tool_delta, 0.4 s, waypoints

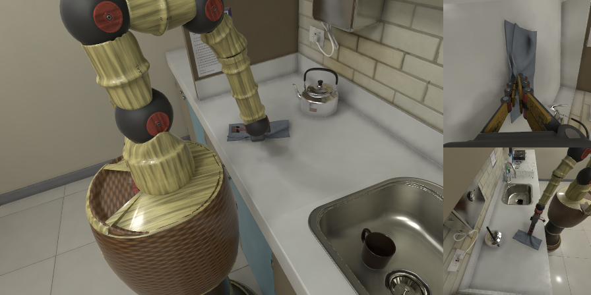R 46 724 1001, 4 67 74, 4 -74 67, 3. Camera 1654, -9 61 79, 99 15 0

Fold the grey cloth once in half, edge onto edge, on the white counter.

R500494481500500500497
